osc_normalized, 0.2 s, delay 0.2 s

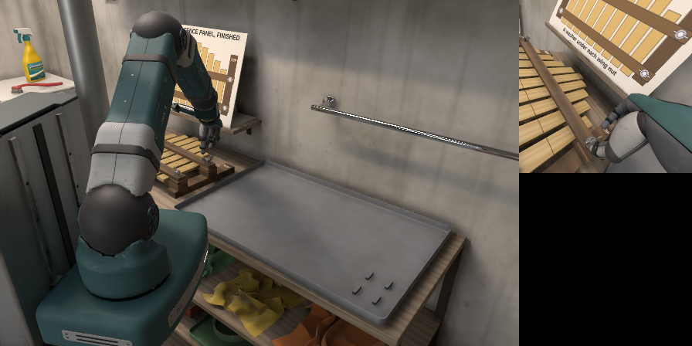R -16 671 121, -21 1 -98, 20 98 -4, 17, tips 17 25 124, 15 69 125, 6 44 74. Base. Camera 369 -480 650, -16 87 -46, 98 19 0

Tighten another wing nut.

[-0.006, 0.000, 0.006, 0.000, 0.000, 0.000, 0.65, 0.000, 0.000, 0.000, 0.000, 0.000, 0.000, 0.000, 0.000, 0.000, 0.000, 0.000, 0.000]
